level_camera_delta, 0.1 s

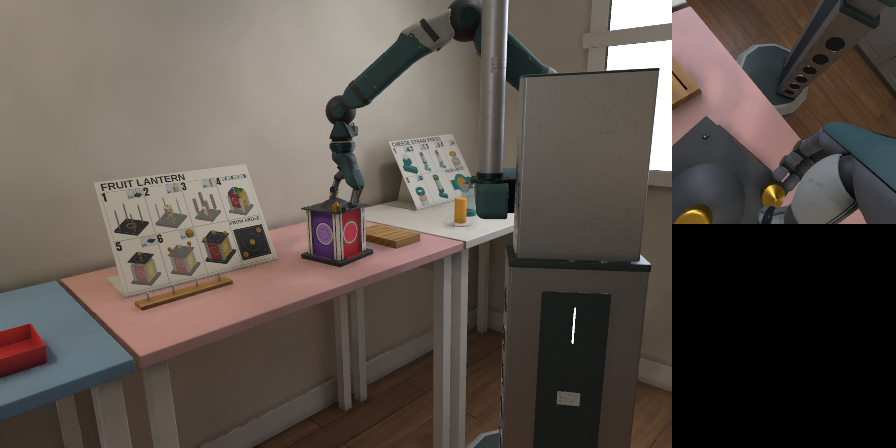R -3 260 1315, -44 80 40, 59 60 -54, 29, tips 15 25 124, 21 69 125, 4 69 125. Base. Camera 437, -1 24 97, 100 4 0

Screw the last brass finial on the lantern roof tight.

R500502502500471500499t500501500i500500500m500500500 B500500500
